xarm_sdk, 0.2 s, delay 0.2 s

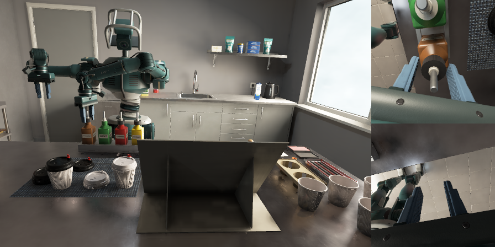R 278 -379 262, 0 0 -100, 1 -100 0, 36. L 364 -130 167, -1 0 -100, 94 -33 -1, 47. Base. Camera 1457 290 467, -96 7 -27, 6 100 5
right.set_servo_cartesian([278.4, -379.1, 262.1, 179.9, 0.2, 0.5])
right.set_gripper_position(276)
left.set_servo_cartesian([363.7, -130.2, 166.7, -179.7, 0.0, 70.5])
left.set_gripper_position(366)
base.move(0.0, 0.0, 0.0)

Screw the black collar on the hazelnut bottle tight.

right.set_servo_cartesian([278.4, -379.2, 262.3, 180.0, 0.2, 0.5])
left.set_servo_cartesian([363.7, -130.1, 166.8, -179.7, 0.0, 70.5])
left.set_gripper_position(0)
base.move(0.0, 0.2, 0.0)
